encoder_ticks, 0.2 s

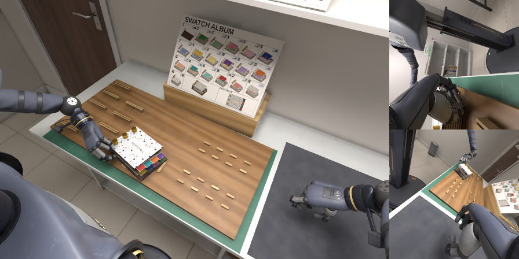R joints 70 74 -79 78 124 -81 -93, 465 -432 115, 0 0 -100, 0 100 0, 17, tips 17 24 107, 17 69 107, 6 43 74, -10 40 66, -22 39 60. L joints 64 77 -97 106 142 -58 -149, 365 246 48, 31 -51 -80, 71 69 -17, 34, tips 16 -20 125, 24 -69 126, 6 -69 125, -10 -40 66, -22 -39 60. Torso joints 694. Base. Camera 92 -241 748, 58 29 -76, 48 -87 3
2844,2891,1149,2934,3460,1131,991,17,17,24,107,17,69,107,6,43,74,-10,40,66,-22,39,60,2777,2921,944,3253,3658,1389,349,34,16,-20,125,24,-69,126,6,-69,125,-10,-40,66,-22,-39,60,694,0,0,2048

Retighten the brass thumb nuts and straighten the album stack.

2844,2892,1149,2935,3460,1131,991,17,17,23,107,17,69,107,6,43,74,-10,40,65,-21,39,59,2778,2915,947,3240,3659,1368,339,29,15,-24,125,24,-69,126,6,-69,125,-10,-41,66,-21,-39,60,694,0,0,2048
